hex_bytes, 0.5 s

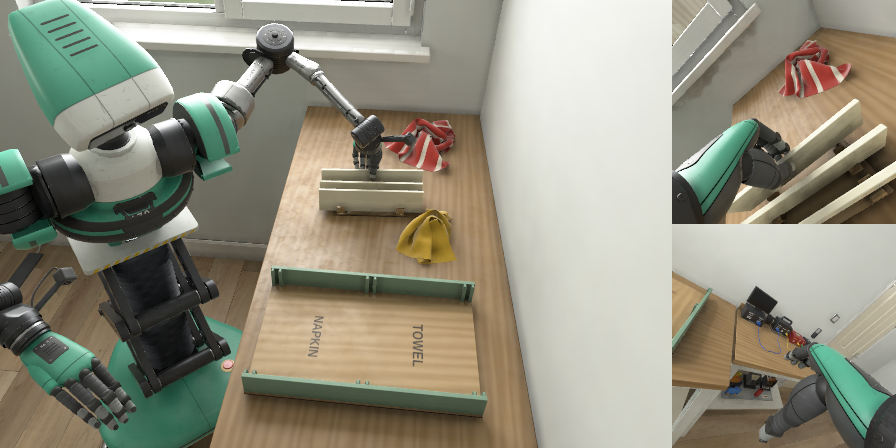R -355 773 467, 33 92 -20, 78 -39 -48, 96, tips 15 -12 123, 21 106 124, 4 106 125, -13 107 122, -28 104 102. L 103 893 1234, 0 100 0, -10 0 -99, 1, tips 17 -39 124, 23 -56 125, 4 -55 125, -12 -54 121, -27 -52 109. Base. Camera 975, 0 66 75, 100 0 0

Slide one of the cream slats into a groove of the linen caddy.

8008008008008008000008008008008008008008008008008008008008008008008007ED6E2800800800FFF7F37FE8107FA8107F2800800800800800800800800800800800800
